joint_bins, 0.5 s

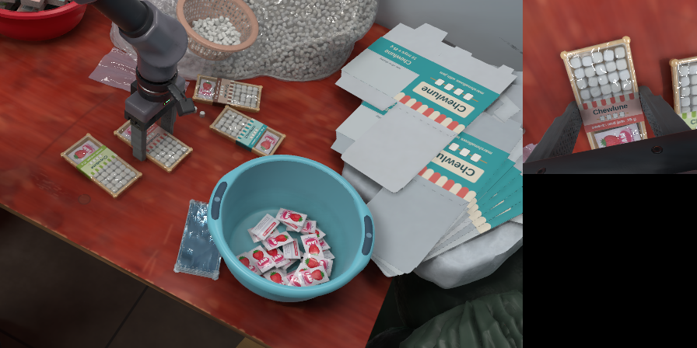R joints -13 77 66 -11 43 56, 580 127 15, 0 0 -100, -81 -59 0, 68. Torso joints 180. Camera 359 -627 1010, 32 51 -80, 93 -33 16

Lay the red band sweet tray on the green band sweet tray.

129 109 149 129 125 128 145 128
